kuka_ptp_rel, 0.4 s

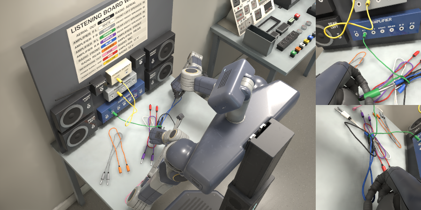R joints -2 73 109 50 -66 -95 -146, 509 -294 33, 0 0 -100, 0 100 0, 0, tips 18 39 107, 19 51 108, 7 45 63, -11 43 56, -22 42 51. L joints 47 28 -112 124 -13 -95 100, 359 22 124, 16 -35 -92, -91 -41 0, 1, tips 17 -35 106, 19 -56 108, 7 -45 63, -10 -43 56, -22 -42 51. Torso joints 570. Base. Camera -272 718 1571, 42 -45 -79, -71 -70 2

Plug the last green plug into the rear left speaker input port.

R: PTP_REL {A1 3.99, A2 -0.79, A3 -1.77, A4 -1.37, A5 -0.17, A6 -1.65, A7 -2.00}
L: PTP_REL {A1 0.08, A2 0.04, A3 -0.06, A4 0.02, A5 0.03, A6 0.04, A7 0.02}
L: GRIP(0.0)
